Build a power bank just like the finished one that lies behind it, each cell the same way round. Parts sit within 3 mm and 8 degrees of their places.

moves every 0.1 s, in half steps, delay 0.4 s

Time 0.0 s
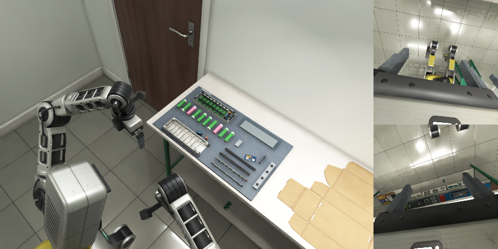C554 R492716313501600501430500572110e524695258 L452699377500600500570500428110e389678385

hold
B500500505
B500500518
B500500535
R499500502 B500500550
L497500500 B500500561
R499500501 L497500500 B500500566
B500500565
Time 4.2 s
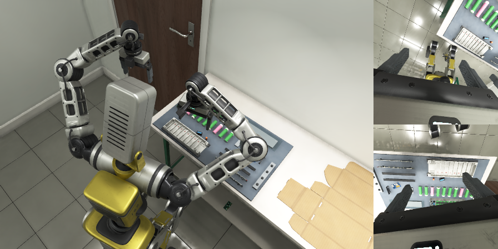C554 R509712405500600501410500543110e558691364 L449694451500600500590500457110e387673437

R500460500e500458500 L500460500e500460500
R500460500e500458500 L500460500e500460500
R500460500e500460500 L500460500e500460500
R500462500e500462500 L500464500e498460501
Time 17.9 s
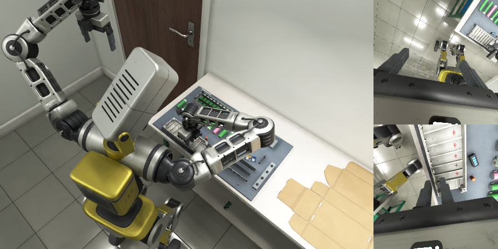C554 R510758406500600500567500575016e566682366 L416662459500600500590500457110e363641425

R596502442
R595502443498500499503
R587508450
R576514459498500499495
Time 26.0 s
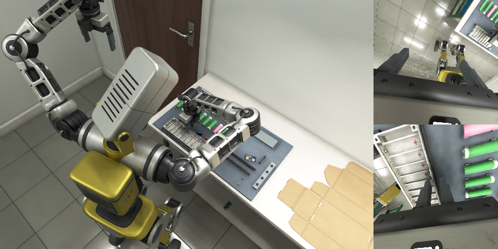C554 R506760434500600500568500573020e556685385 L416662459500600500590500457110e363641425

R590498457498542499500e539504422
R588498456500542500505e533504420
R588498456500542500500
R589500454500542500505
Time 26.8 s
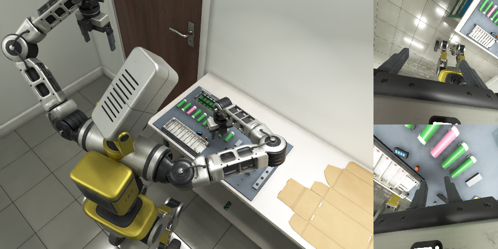C554 R543757415500600500597500523042e571684351 L416662459500600500590500457110e363641425

R587502457500540500500
R580506460498538499500
R562520467498530499500
R544530475500520500500e498504483
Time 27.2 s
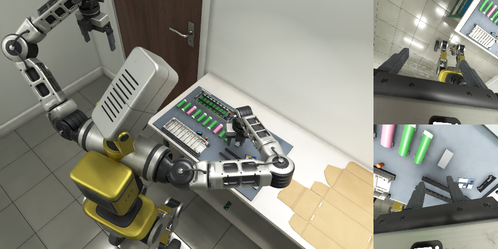C554 R562757405500600500600500492051e573688335 L416662459500600500590500457110e363641425

R524534488500510500500
R508530499501504498505
R499520502
R499506502
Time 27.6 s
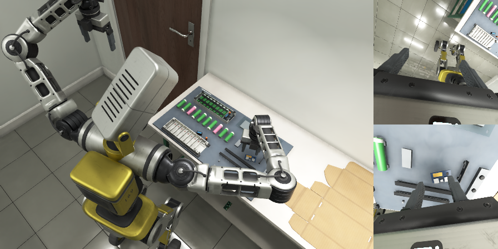C554 R576761398499600499595501470051e572690328 L416662459500600500590500457110e363641425

R500500500500500500497
hold
hold
hold
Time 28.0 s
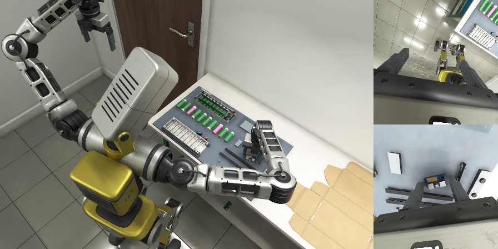C554 R577765398500600500595500468056e572690328 L416662459500600500590500457110e363641425

R500508500
R497514500500498500500
R497514500
R500510500
hold
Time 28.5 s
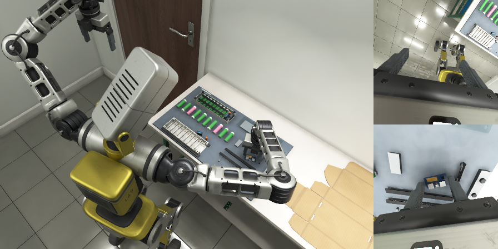C554 R577766398500600500595500468053e572690328 L416662459500600500590500457110e363641425

hold
R498500499500500500460
R498500499500500500460
R500500500500500500460
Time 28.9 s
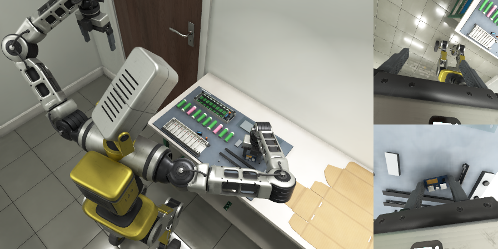C554 R577768398500600500595500469053e573691329 L416662459500600500590500457110e363641425

R500500500500500500490
R500500500500500500490
R500500500500500500490
hold
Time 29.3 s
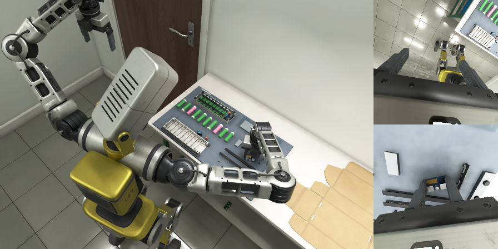C554 R576768398500600500595500469040e573691329 L416662459500600500590500457110e363641425

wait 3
R499478502
R492456501500496500500
R468444506500482500500
R442446511498468499500
R421464516498456499500
R408488519499448502500
R401500519499444502500e502486544
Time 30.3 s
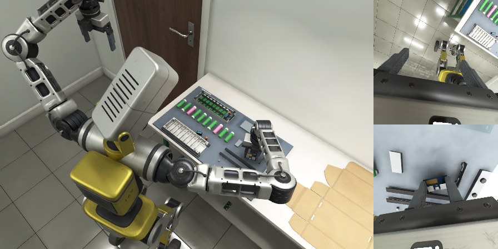C554 R575762398500600500596500471040e572690327 L416662459500600500590500457110e363641425

R401500519500444500500e500480550
R401498519502444501500
R403498520500444503500
R402500517499444502500
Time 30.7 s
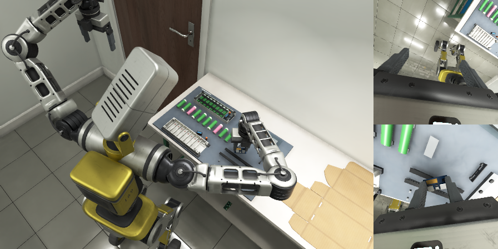C554 R557756402500600499600500506040e573687334 L416662459500600500590500457110e362641425

R402502517500446500500
R410508517500450500500e481486578
R424516515499458502500
R453524510500476503500
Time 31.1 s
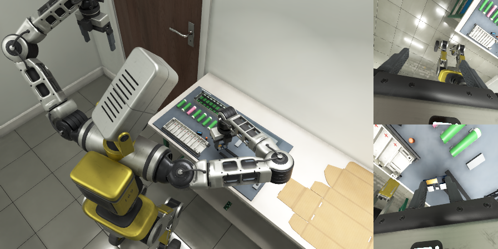C554 R536756406501600499589500547040e572684348 L416662459500600500590500457110e363641425

R481530506502490501500
R497520500
hold
hold
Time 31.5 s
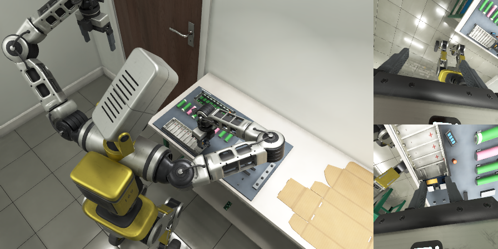C554 R518758409501600499568500574040e568683363 L416662459500600500590500457110e363642424

hold
R502504501
R500508503
R500516500
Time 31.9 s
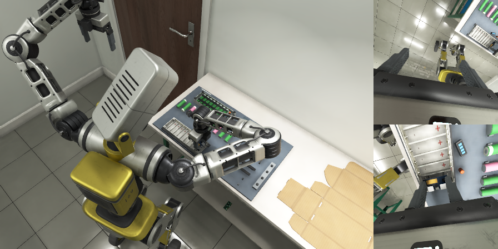C554 R517761410501600500566500575040e568684363 L416662459500600500590500457110e363642424

R500520500
R500516500
R502510501
R502510501
R502514501
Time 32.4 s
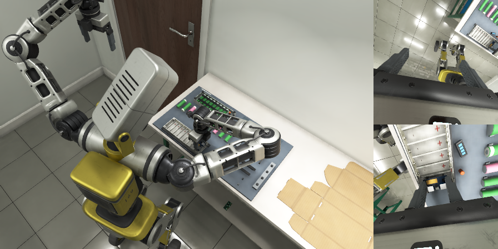C554 R517764410501600499566500575040e568686364 L416662459500600500590500457110e363642424

hold
R500506500
hold
hold
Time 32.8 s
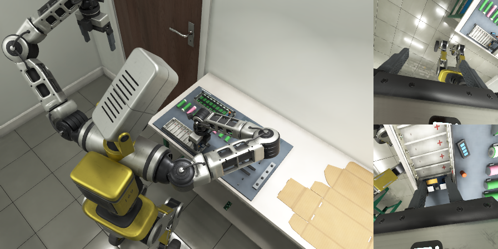C554 R517767410501600500566500575040e568687365 L416662459500600500590500457110e363642424

hold
R500506500500500500515
R500506500500500500505
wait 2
R500500500
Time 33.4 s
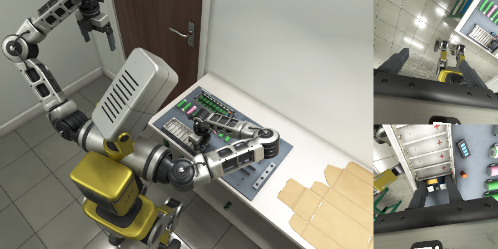C554 R517767410501600500566500575044e568687365 L416662458500600500590500457110e363642424

R499484502
R499464504500504500500
R500456513500520500500
R500464523500540500503
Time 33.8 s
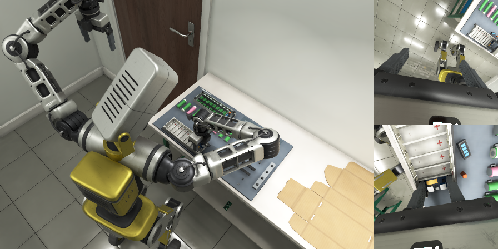C554 R517767410501600499566500575045e568687365 L416662459500600500590500457110e363642424

R500478533500554500500e491484518
R501488536500562500497e488486523
R501496538500564500500
R501500538500564500500
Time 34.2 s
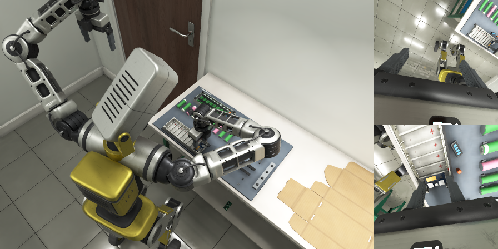C554 R517759413501600500577500564045e567684365 L416662458500600500590500457110e363642424

R501500538500564500500
R500500537500564500500
R500506537500564500500
R501514536500560500503
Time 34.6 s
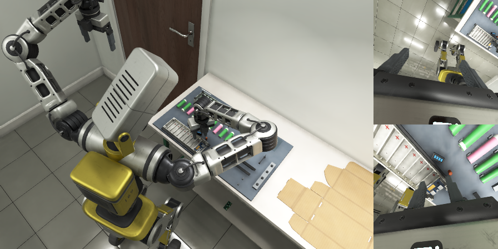C554 R517758421500600499598500522042e565682370 L416662459500600500590500457110e363642424

R502522524502542501500
R502526511503522500495
R500518503
hold
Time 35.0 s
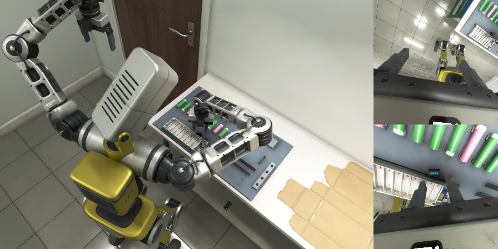C554 R518759429500600499597500475045e562684376 L416662459500600500590500457110e363642424

hold
hold
hold
R500502500500506500500
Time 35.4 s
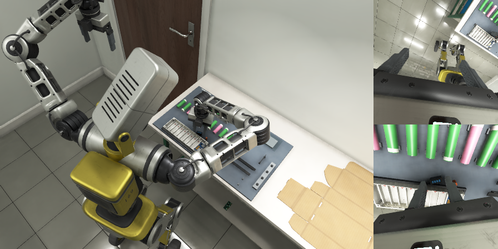C554 R518763430500600500594500466040e561685377 L416662459500600500590500457110e363642424

R500506500500510500500e496496505
R500516500500508500500
R499520502
R500518500
R500512500
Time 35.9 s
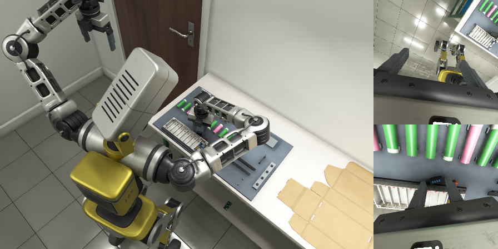C554 R518763430500600500593500462040e561685377 L416662459500600500590500457110e363641424

R500506500
hold
R502500501500500500460
hold
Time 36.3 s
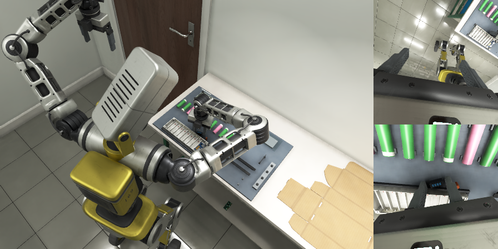C554 R518767430500600500592500461040e561687378 L416662459500600500590500457110e363641425

R500500500
hold
hold
hold
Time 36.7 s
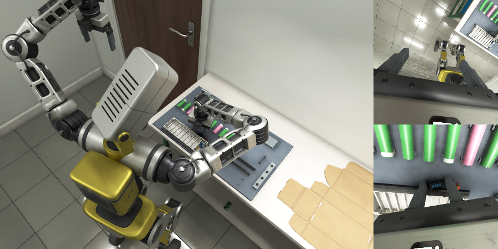C554 R518767431500600500592500461027e561687378 L416662459500600500590500457110e363641425

R500478497500498500500
R499458494500490500500
R496452482500470500500
R494458468498450499500
R493470462498438499500
R493484462499434502500
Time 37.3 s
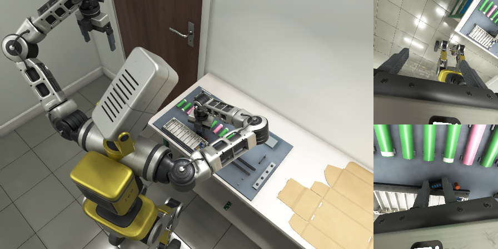C554 R518764430500600500593500462027e561685377 L417662459500600500590500457110e363641425

R493496462499434502500e511494478
R493500462500434500500
R493502462500432500500
R493506462500434500500
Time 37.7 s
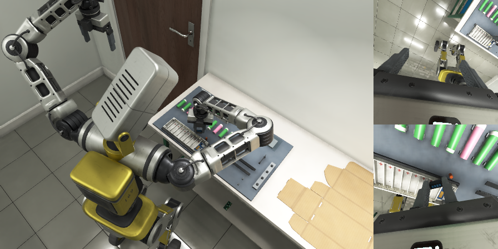C554 R516756424500600500600500500027e564682372 L416662459500600500590500457110e363641425

R495514464500436500500
R495522466498442499500
R497528480497464500500
R499528494
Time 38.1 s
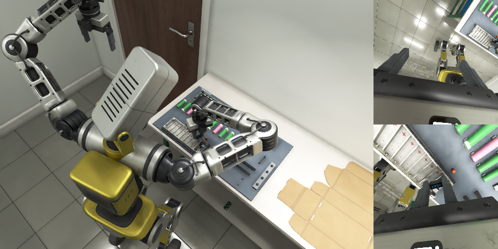C554 R515756415500600500588500548027e566682367 L416662459500600500590500457110e362641425

R500518500500498500500
hold
hold
R500500500
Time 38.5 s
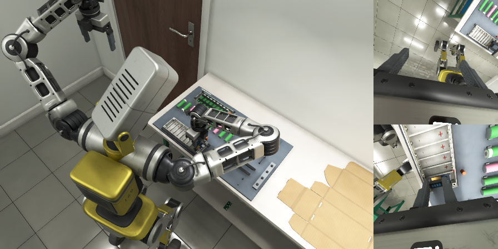C554 R514761410500600499566501575027e567685366 L416662459500600500590500457110e362641425

hold
R503502500
R504504498
R501508498e500496500
R500510500
R500512500
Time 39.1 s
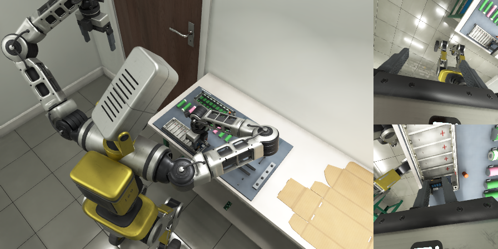C554 R514763410501600499566500575027e567686366 L416662459500600500590500457110e362641425

R501512498
R501508498
R500508500
hold
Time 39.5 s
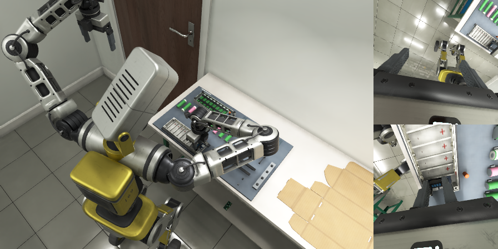C554 R514764410501600499566500575027e567686366 L416662459500600500590500457110e363641425

hold
R500506500
R503504500500500500514
R503504500500500500507
R500504500
hold
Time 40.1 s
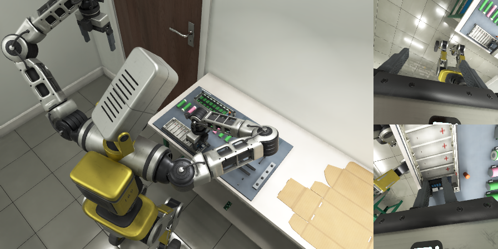C554 R514765410501600499566500575027e567686366 L416662458500600500590500457110e363641425

R500496500
R502478501
R504462505500500500493
R516462519
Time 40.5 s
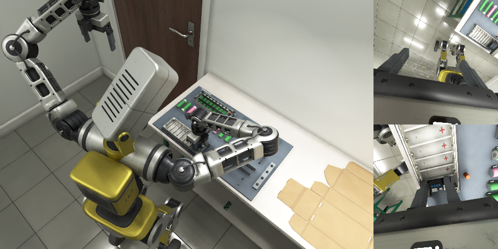C554 R515766409501600499566500575034e567686366 L416662459500600500590500457110e363641425

R530472533500500500496
R532486534
R528498529500500500493
R529506532
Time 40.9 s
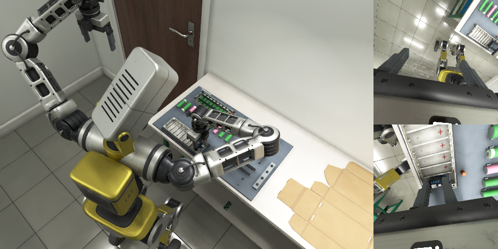C554 R516759411501600499566500575027e567683365 L416662458500600500590500457110e363641424

R532514534
R524522525
R512526511
R502516504
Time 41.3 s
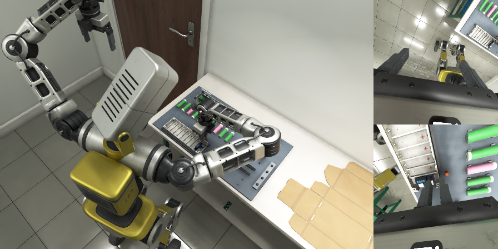C554 R523758418501600499566500575016e567684365 L416662459500600500590500457110e363641425

R500506500500500500503
hold
R500500500500502500496
Re499492502
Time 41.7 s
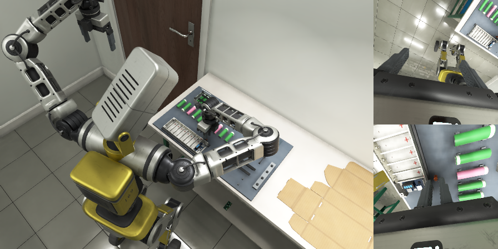C554 R526762422500600499566500575016e567686366 L416662459500600500590500457110e363641425

hold
hold
hold
hold
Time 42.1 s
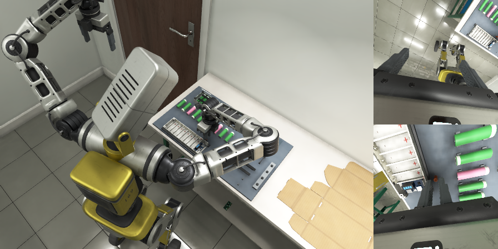C554 R526762422500600499567501575015e567685366 L417662459500600500590500457110e363641425

R500504500
R500508500
R500512500
R498514499
R498512499
R500510500
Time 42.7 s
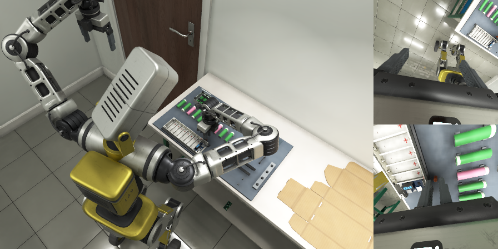C554 R526763422500600499567501575015e567685367 L416662459500600500590500457110e362641425

hold
hold
hold
hold
